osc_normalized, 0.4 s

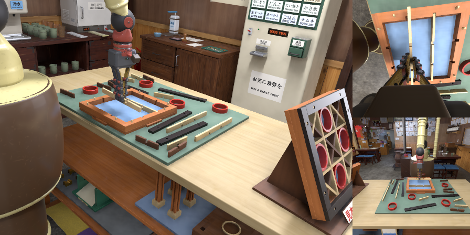R 440 -70 90, 0 1 -100, 100 -6 0, 7. Base. Camera -249 -889 507, 71 56 -42, 65 -76 8

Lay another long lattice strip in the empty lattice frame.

[0.001, -0.033, -0.084, -0.007, 0.007, 0.075, 1.00, 0.000, 0.000, 0.000]
